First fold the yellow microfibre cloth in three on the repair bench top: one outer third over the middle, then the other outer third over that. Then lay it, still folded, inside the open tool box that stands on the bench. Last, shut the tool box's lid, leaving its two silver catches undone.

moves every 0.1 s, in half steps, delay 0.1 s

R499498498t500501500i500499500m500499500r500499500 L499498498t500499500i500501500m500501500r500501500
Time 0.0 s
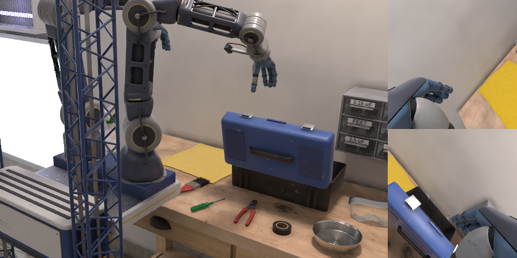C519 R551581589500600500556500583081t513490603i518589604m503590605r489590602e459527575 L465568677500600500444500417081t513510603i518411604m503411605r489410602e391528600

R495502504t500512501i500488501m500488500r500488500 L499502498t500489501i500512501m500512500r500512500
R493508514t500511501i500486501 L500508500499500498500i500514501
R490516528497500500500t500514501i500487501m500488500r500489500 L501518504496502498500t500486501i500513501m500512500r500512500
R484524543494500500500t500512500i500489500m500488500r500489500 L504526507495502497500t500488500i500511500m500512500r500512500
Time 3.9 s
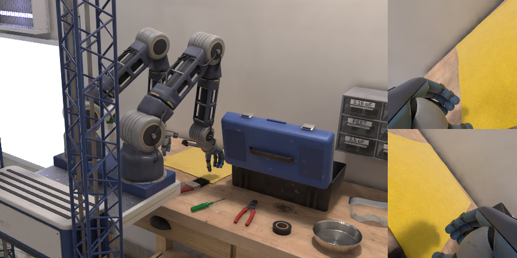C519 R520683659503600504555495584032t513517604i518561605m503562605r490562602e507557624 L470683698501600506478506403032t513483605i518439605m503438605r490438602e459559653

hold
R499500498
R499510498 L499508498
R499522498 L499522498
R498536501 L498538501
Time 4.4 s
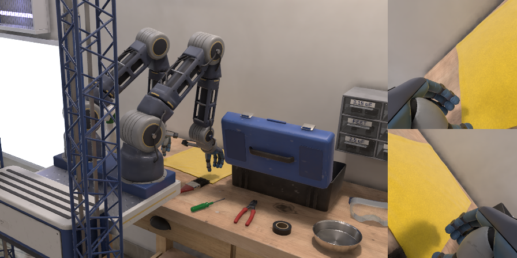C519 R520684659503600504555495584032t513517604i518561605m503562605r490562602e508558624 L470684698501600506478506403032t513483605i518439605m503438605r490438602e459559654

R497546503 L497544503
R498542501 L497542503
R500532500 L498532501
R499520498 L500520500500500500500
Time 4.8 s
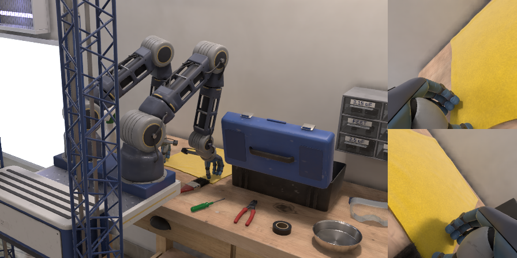C519 R519692660503600504555495584032t513517604i518561605m503562605r490562602e512566629 L469692698501600505478506403032t513483605i518439605m503438605r490438602e463567659

R499512498 L499512498
R499510498 L497512497
Rt500500501
hold
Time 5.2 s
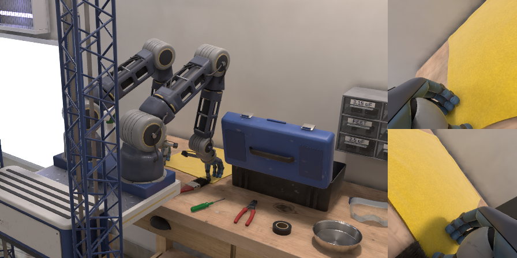C519 R520694660503600504555495584032t512517604i518561605m503562605r490562602e513569631 L470694698501600505478505402032t512483604i518439605m503438605r490438602e464569660

Lt501500500
hold
R499506498 L499506498
R499502498t500504501i500495500m500495500r500495500 L499502498t501496501i500505500m500505500r500505500
hold
R497502497t500505500i500495500m500495500r500494500 L497502497i500505500r500505500
Rt500507499i500495500m500495500r500494500 Lt501494500i500505500m500505500r500505500
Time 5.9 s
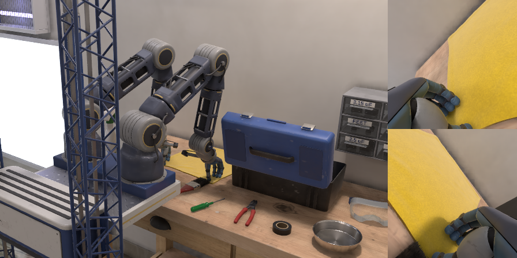C519 R520694660503600504555495584030t512517605i518559605m503560605r490560602e513568630 L470694698501600505478505402030t512483604i518440605m503440605r490440602e464569660

Rt500508499i500495500m500495500r500494500 Lt501494500i500505500m500505500r500505500
Ri500495500m500495500r500494500 Lt501493500i500505500r500505500
Ri500495500m500494500r500494500 Lt501493500i500505500m500505500r500505500
Rt501504500i500495500m500494500r500494500 Lt500493499i500506500m500505500r500505500
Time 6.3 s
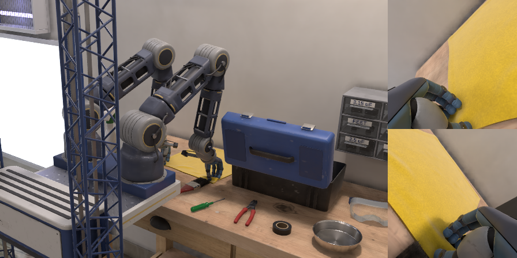C519 R519694660503600504555495584018t512523604i518553605m503553606r490552602e513568630 L469694698501600505478505402021t512480605i518447605m503446605r490447602e464569660

Rt501504500i500494500m500494500r500494500 Lt500492499i500506500m500505500r500506500
Rt500505500i500494500m500494500r500494500 Lt500493499i500506500m500505500r500506500
Rt500505500i500494500m500494500r500494500 Lt500494500i500506500m500505500r500506500
Rt500506500i500493499m500493499r500494499 Lt500495500i500507499m500505500r500506500
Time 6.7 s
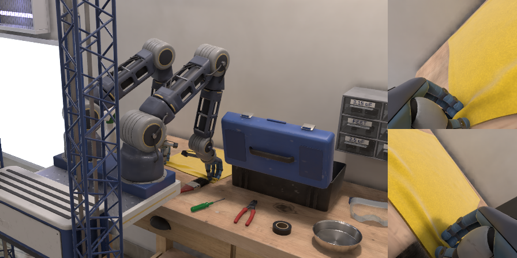C519 R519694660503600504555495584009t513526605i518547606m503547606r489545603e513568630 L470694698501600505478505403009t512474605i518453606m503452605r489453602e464569660

Rt500501500i500493498m500493499r500495499 Lt500494500i500507498m500505500r500506500
Rt500504499i500497499m500497498 Lt500493500i500507498m500505500r500505500
Rt501518494i499491496m501493496 Lt500497499m500506499
Rt503532486i498484492m501490494 Lt500494498i499502499m500503499
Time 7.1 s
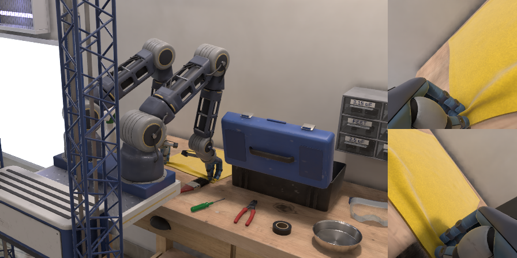C519 R520694660503600505555494584005t513526605i518542605m503544607r489539602e513568630 L470694698501600505478505403003t512473606i518457606m503456606r489460603e464569660

Rt505539478i497478488m501487493 Lt502479493i498510496m500506497
Lt504466485i497517492m501509495
L497502497t506458477i497522488m501512493
R503494503 L500496503
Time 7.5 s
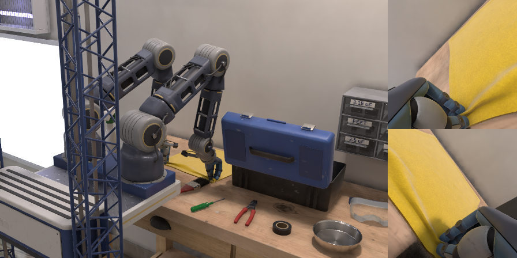C519 R519694660503600504555495584000t513529605i518541605m504542605r489538602e513569630 L470694698501600505478506403001t512472605i517459605m503458606r489461603e464569660

R507486508t505537479m500489494 L504488507
R511476512500502500500 L511478512
R513468515 L513468515t505459477
R514464517t505537479m502488494 L513462518
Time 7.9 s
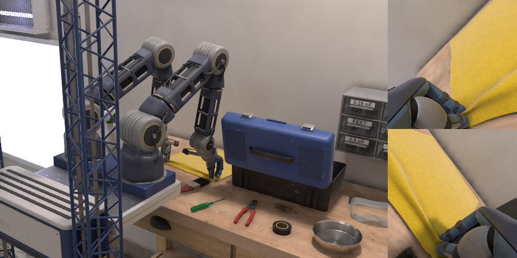C519 R521692661503600504555495583000t513530604i518542605m503541605r489538602e511566629 L471692700501600505478505403000t513471605i518459605m504458606r489461603e463567658

R514464517i497477487 L513464518
R512470514 L512472514m500513492
R508478509 L508480509
R504488505 L504488505
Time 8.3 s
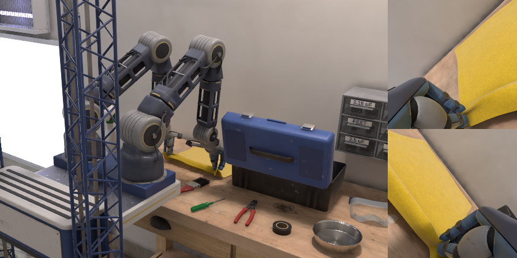C519 R524685665503600504555495583000t513531604i518542605m502541606r489538602e508560626 L474685704501600505478505403000t513470605i518459605m504457606r489461603e461562655

Lt505460476
hold
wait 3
R499500496
hold
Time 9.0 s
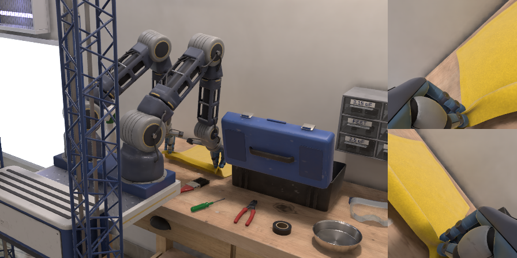C519 R525684666503600504555495583000t513531604i518542605m502541606r489538602e507559626 L475684704501600505478505403000t513470605i518458605m503458606r489461603e461561655

hold
hold
R505492506500502500500 L504492507500502500500
R512486514500504500500 L513486518
R522486526500506500500 L526484530500504500500
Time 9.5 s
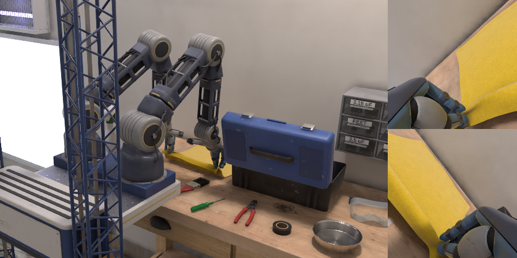C519 R525683666503600504556495583000t513531604i518542605m502541606r489538602e507559626 L475683705501600505478505403000t513470605i518458605m503458606r489461603e460561655

R530492535500508500500 L536490541500506500500
R533506538500508500500 L538506544
R533522538500506500500 L535522543500504500500
R529530533502504499500 L532530536
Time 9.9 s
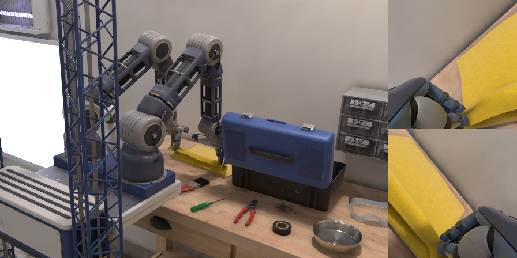C519 R531682673503600504560495580000t512531604i518542605m502541606r489538602e506559628 L482682713501600505475505403000t513470605i518458605m503458606r489461603e462563656

R524530530 L524532530
R518526521502502499500 L517526522502500499500
R513518515502502499500t505536480i497477487 L513518518504500499500t505460477m501513493
R508508509503500497500t504527487i498485492m502494495r500504501 L509508511506500498500t503470485i498514492m500506495r500496500
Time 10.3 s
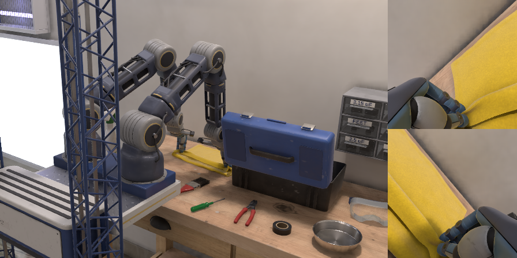C519 R537689680503600505562494579000t512531604i518542605m502541606r489538602e509567632 L488689720501600505474505404000t513470605i518458605m503458606r489461603e465571660

R505502506505500496500t501508497i500501499m501506499r499513501 L505502506506500498500t501491496i499499499m500495499r500491500
R503500503505500496500t500493500i500513500m501514500r499516501 L501500504504500499500t500506499i499487500m500486500r500485501
R503498503505500496500t500490500i499515500m501514500r500511500 L503498503504500499500t500510500i500484501m501487500r500485500
R505498506505500496500t500488500i499514499m502513500r501508499 L504498505506500498500t500512500i500487499m501487500
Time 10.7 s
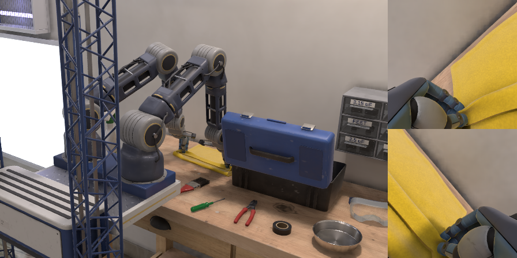C519 R538691682505600507562492578001t513531604i518545606m502545605r489545603e510569634 L490691722502600508474509404001t513469605i518455606m503455605r489456602e467573660

R508498509505500496500t500494501i499506500m501504500 L507498508507500499500t500506500i500495499m500496500r500496499
R510498515506500495500t500493500i500506500m500506500r500509500 L513498515507500499500t500507500i500495499m500494500r500493500
R517498522506500495500t500496500r500507500 L520496523509500498500r500494500
R522496528506500495500 L524496527509502498500t500504500i500497500
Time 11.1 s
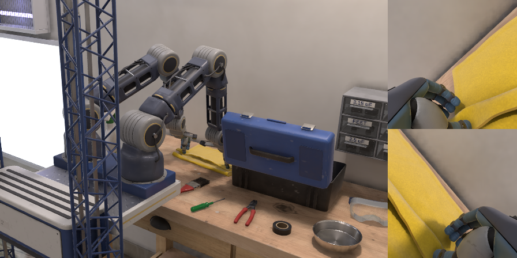C519 R540691683508599510561487578025t513521604i517558605m504558605r490556602e511571634 L491691724503599512474513404024t513479604i518442605m503442605r489444602e468575660

R526494533506502495500i500501500 L528494532506502498500
R534488542502504499500 L531488542502506499500
R542482551497506503500 L538480552496510501500
R548472561491510508500 L544472565490516504500
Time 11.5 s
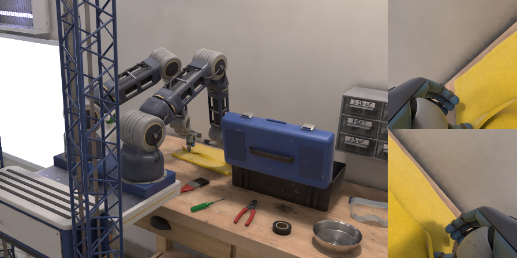C519 R546690692511598513562483576032t513517604i518562605m503562605r489562602e511573636 L498689732505598517472517406032t513483604i518439605m503438605r489438602e470579661

R549468566488512511500 L548468567486520505500
R540470555489510509500 L537472555486518505500
R526478536492508507500 L523478536490512504500
R512488516 L510486518496506501500
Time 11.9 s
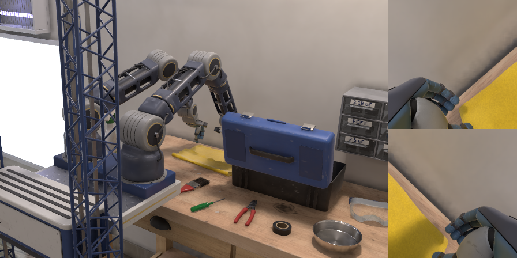C519 R557684704505600505568492573032t513517604i517562605m503562605r489562602e506576642 L507684745503600507460508409032t513483604i518439605m503438605r489438602e466582668

R504494505
R500498497500500500500
R499498498 L500498497
hold
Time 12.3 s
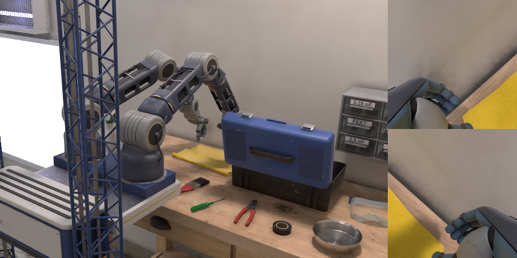C519 R558683707504600504570495571032t513517604i517562605m503562605r489562602e504577644 L509683747502600505458505410032t513483604i518439605m503438605r489438602e465582670

hold
L499498498
R499496498
hold
R499496498
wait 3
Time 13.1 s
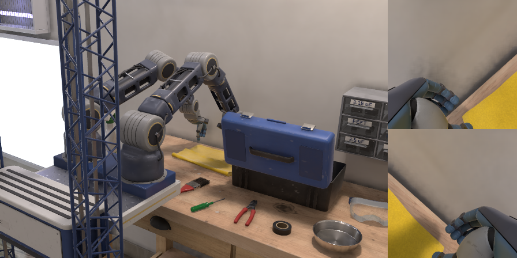C519 R558683707504600504570495571032t513517604i517562605m503562605r489562602e504576644 L509683747502600505458506410032t513483604i518439605m503438605r489438602e465582670

R499508498 L499508498
R500520500 L500520497
R500534500 L502536499
R498542501 L502542499
R497540500500502500500 L500538497
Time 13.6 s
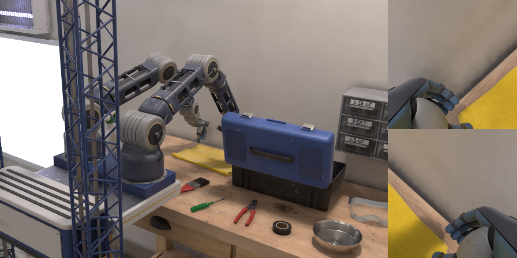C519 R558687707504600504570495571032t513517604i517562605m503562605r489562602e505580645 L509687747502600505458506410032t513483604i518439605m503438605r489438602e466586671

R499530498 L500528497
R499518498 L499520498
R499510498 L497512500
R499504498
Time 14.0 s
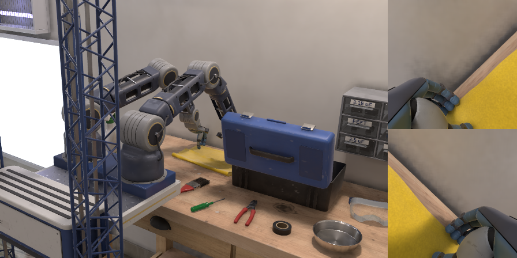C519 R558694707504600503570495571032t513517604i517562605m503562605r489562602e506585647 L509694747502600505458505410032t513483604i518439605m503438605r489438602e467591673

hold
hold
Rt500505500i500495500m500495500r500495500 Lt500495500i500504500m500505500r500506500
hold
Ri500495500m500495500 Lm500505500
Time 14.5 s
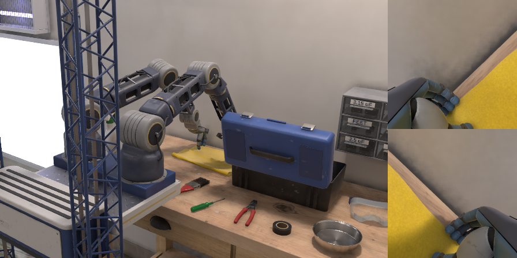C519 R558694707504600503570495571031t513517604i517561605m503561605r489561602e507585647 L509694747503600505458506410032t513483604i518439605m503439605r489439602e466591673

Rt500504500i500494500m500495500r500495500 Lt500495500i500504500m500505500r500506500
Rt500504500i500495500m500495500 Li500504500m500505500r500506500
Ri500494500m500495500r500495500 Lt500496500m500505500r500506500
Rt500504500i500494500m500495500r500495500 Lt500495500i500504500m500505500r500506500
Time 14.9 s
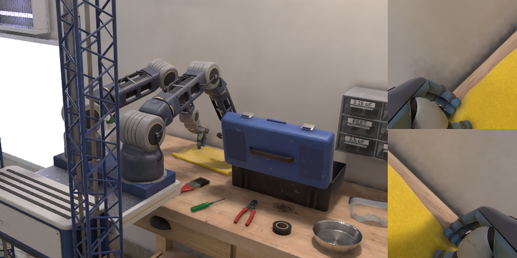C519 R558694707504600503570495571021t512521604i517554606m503554605r489555602e507585647 L509694747503600505458505410022t513480605i518444605m503445605r489447603e466591673

Rt500505500i500494500m500495500r500495500 Lt499495500i500504500m500505500r500506500
Rt500505500i500494500m500495500r500495500 Lt499494500i500504500m500505500r500506500
Rt500505500i500493500m500495500r500495500 Lt499494500i500504500m500505500r500506499
Rt500506500i500493499m500495500r500495500 Lt500493500i500504500m500505500r500506499
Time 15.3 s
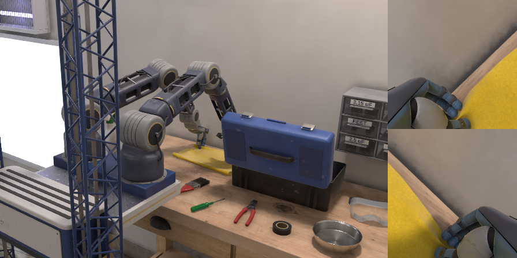C519 R558694707504600504570495571012t513524605i517548606m503549605r489549602e507585647 L509694747503600505458505410014t513476605i518449605m503451605r489454603e466591673

Rt500506500i500492498m500495500r500495500 Lt500493499i500504500m500505499r500506500
Rt500507500i500493498m500494500r500495500 Lt500493499i500505500m500506499
Rm500494500r500495500 L497504497i500505500m500506500
Rt500505499i500499500m500498499r500495500 Lt500497499i500506499
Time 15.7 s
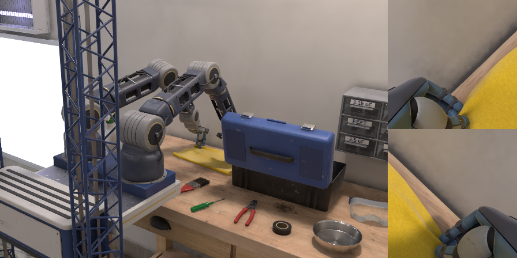C519 R558694707504600504570495571003t513527605i518541605m503543606r489543602e507585647 L509694747503600505458506410006t513472605i518452606m503456605r489461603e466591673

Rt501520493i499491496m501494497 Li500507499m500505500
Rt503533484i498483491m501491494 Li500507498
Rt505541476i497478487m502488493 Lm500502499
Rt505540477 Lt500490497i499505498m501504498
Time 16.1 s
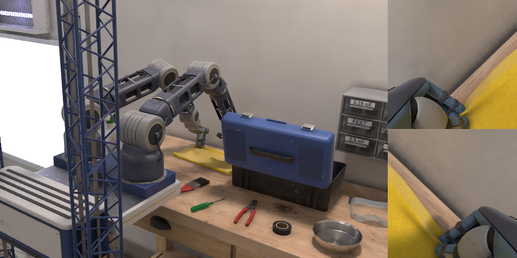C519 R558694707504600504570495571000t513529605i518541605m502540605r489539602e507585647 L510694747503600505458506410002t513473605i518457606m503460606r489462602e466591673

Lt502476491i498512495m501507496
Lt504465482i497519490m502511493
Lt505462479i498522488m502513492
R499502496
R496496493 L492496494
R492488488 L489488488t505463479
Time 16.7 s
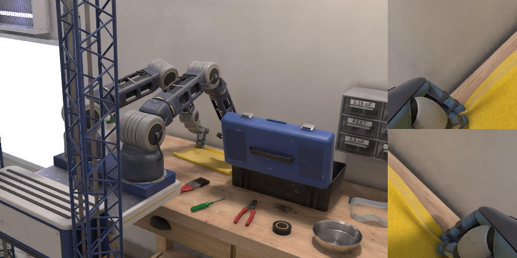C519 R558694707504600504570495571000t513530605i518542605m502539605r489538602e507585647 L510694747503600505458506410000t513471605i518457606m503461606r489462602e467591673

R488476484 L486478483i497523488
R486466481 L486466481t505463479
R483464478i497477487 L483462480
R484464479 L483464480t505462478i497523487
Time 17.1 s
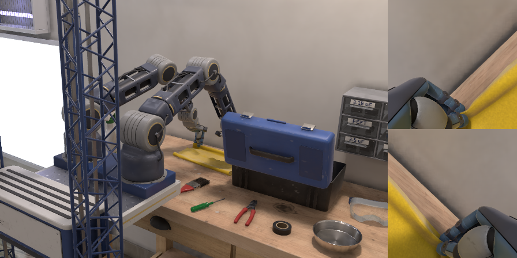C519 R556690704504600504570495571000t513531605i518542605m502539604r489538602e505580645 L507690744503600505458506410000t513470605i518457606m503461606r489462603e465585671

R487470482 L486472483
R489478488 L491478487i497523487
R493488492
R497494497 L497494497
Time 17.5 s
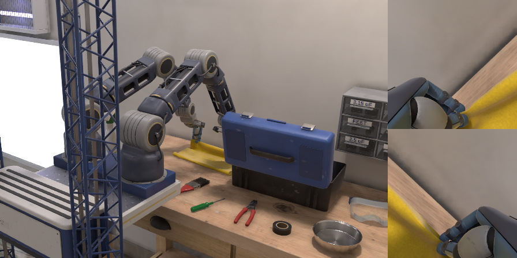C519 R554685701504600504570495571000t513531605i518542605m502539604r489538602e504574642 L505685741503600505458506410000t513470605i518457606m503461606r489462603e463578669

hold
hold
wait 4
R492492491500502500500 L492494491
R484488479 L484488482
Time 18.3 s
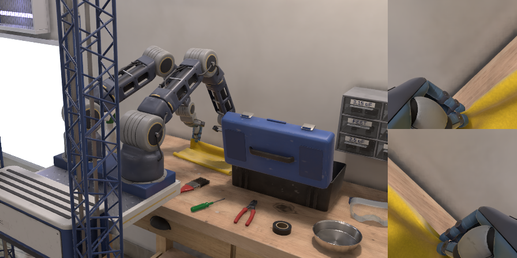C519 R553684701504600503570495571000t513531605i518542605m502539604r489538602e504573642 L504684741503600505458506410000t513470605i518457606m503461606r489462603e463578669

R471484464500502500500 L472482468500498500500
R461484452500504500500 L465484457
R455496446500504500500 L459496450500498500500
R455510446500504500500 L458510452
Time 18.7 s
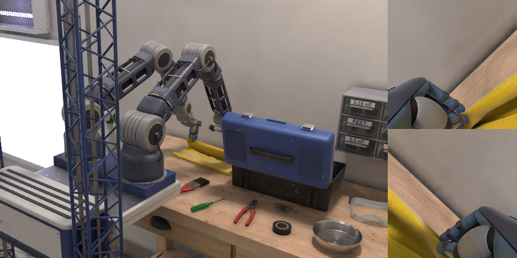C519 R548681694504600503572495569000t513531605i518542605m502539604r489538602e501567639 L500681735502600505458506409000t513470605i518457606m503461606r489462603e460571667

R461522449500504500500 L463522455
R466526458 L467526460e489500512
R473526466 L474526464e492504512
R478522472t505537479 L478520474498498501500t505463480m502512493e497506508
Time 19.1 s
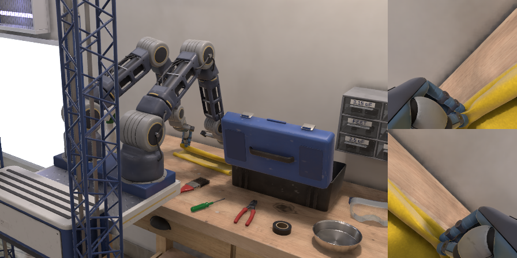C519 R540685685504600504574495568000t513531605i518542605m502539604r489538602e501565638 L493685726502600505459506409000t513470605i518457606m503461606r489462603e457569667

R484514479498502501500t503528486i498485492m502496497r500504501 L484514482t503472487i498515493m501505496r500496500
R491506487t500508496i499502499m501508500r500509501 L488506486t500492497i500499499m500491500r500491500
R493500492498500501500t499493500i500513501m501513501r500517500 L493500492497500500500t499506500i499488500m500483501r499485501
R495500494t499490500i500514500m500513500r500512500 L495498494t499509500i499485500m501486500r500483501
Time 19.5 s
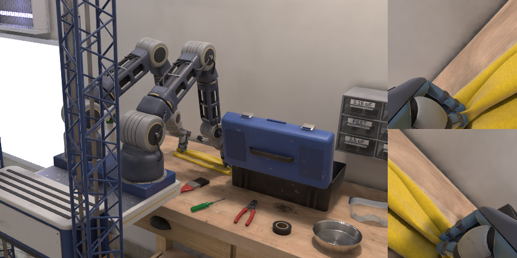C519 R536689680503600503574496567000t513532605i518543606m503541605r489542603e501566639 L488689721502600505459505409000t514470605i519456606m502458606r489459602e457569669

R495498494498500501500t499487500i500513499m500515500r501507499 L495500494498500501500t499512500i499487498m501487499r500490500
R493498492497500503500t500493500i500506499m500508500r500505500 L495500491497500503500t500507500i500494499m501495499r501495499
R491498487t500498500i500502500m500503501 L491498487t500502500i500500499m500498499
R486498481498500504500t500495500i500504500m500504500r500508500 L486496481496500501500t500504500i500497501m500496500r500494499
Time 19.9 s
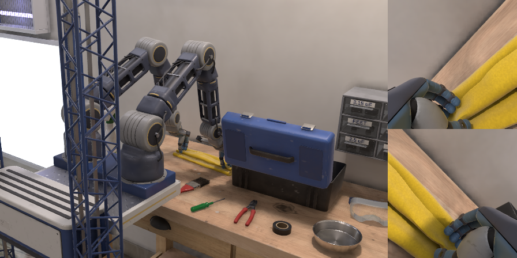C519 R535689678502600502574497567024t512521604i518558605m503558605r490554602e501566638 L487689720501600502459503409024t513479604i518442605m503442605r489444603e456569668

R480498475498500504500t500496500 L480498475496500501500r500494500
R476496470495500504500 L475498471496500501500
R478492472495500504500 L478496472496502501500
R482486476497500505500 L485494476497504503500t500506500i500495500m500495500r500495500
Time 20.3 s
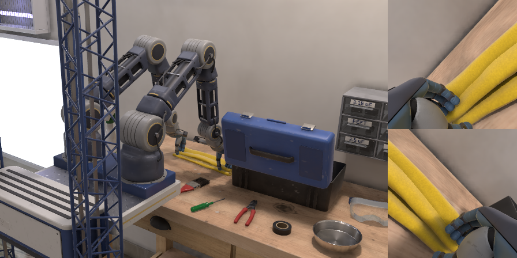C519 R531689673499600499574501567031t512518604i518561605m503561605r490561602e501564637 L484689715500600499460499409030t512482604i518439606m503439605r489438602e455566668

R494470487497498508500 L495492488498508501500t500517500i500483500m500483500r500484500
R506452500494498511500 L507488502500512500500t501525499i500475499m500477501r500473500
R514440509495498512500 L516486512500514500500t500522499m500477500
R517436514495498512500 L521486518502516499500t500515499
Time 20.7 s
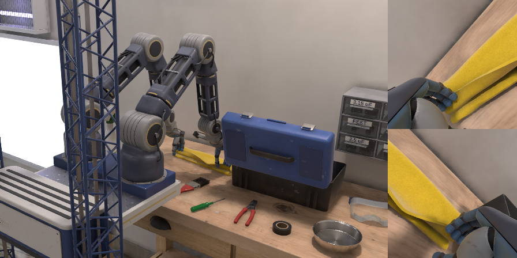C519 R530683671494600496573507568032t512517604i518562605m503562605r490562602e499558632 L482688712499600498454498411059t512496605i518424606m503425606r489424603e452564668

R520432517493498514500 L526484520502516499500i500495499
R519432518493498514500 L524484521502516499500
R520434517495500512500 L524484519502516499500
R519440515495500512500 L520486517502516499500
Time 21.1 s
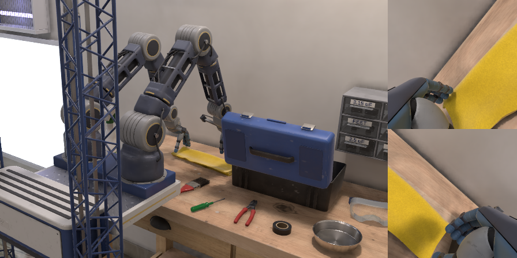C519 R533671674485599492571516568032t512517604i518562605m503562605r490562602e496550625 L487685716499600499446499416081t512510603i518412604m503411606r489411602e449564671

R515452511498498510500 L516490512502512499500
R508468506498498507500 L509492508502508499500
R504484502
R500494500 L500496500
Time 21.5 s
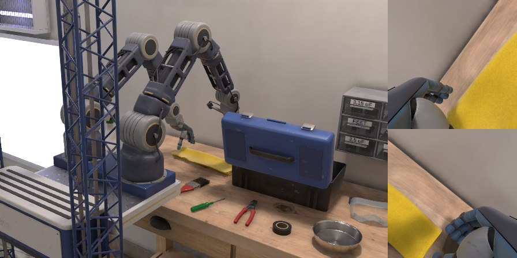C519 R537659677477597489569524568032t512517604i518562605m503562605r490562602e496547621 L492683720500600500437500422081t512511603i518411604m503411605r489410602e447564673

hold
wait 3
R497500500
hold
hold
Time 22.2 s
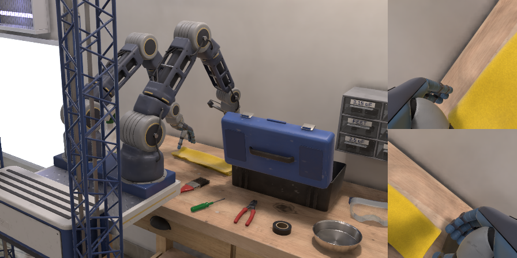C519 R537659677477597489569525568032t512517604i518562605m503562605r490562602e496547621 L492683720500600500437500423081t512511603i518411604m503411605r489410602e447564673

hold
R503490492t500505500i500496500m500496500r500495500 L497510497500502500500
R508482482502500499500 L496522495500504500500
R515470471504500499500r500495500 L495534494500504500500
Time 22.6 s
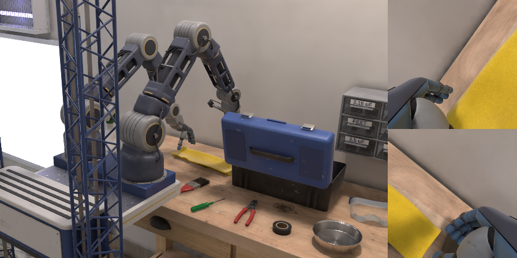C519 R538658676477597489569525568028t512519604i518560605m503560605r490560602e495547621 L492684720500600500436500423081t512511603i518411604m503411605r489410602e447565674

R520458459506500500500t500504500i500496500m500496500r500495500 L493540492500506500500
R529444445506502500500i500496500m500496500r500495500 L495538494
R536434434507502499500t500503500r500495500 L497530497
R540428428507500499500t500503500i500496500m500496500r500495500 L499520498
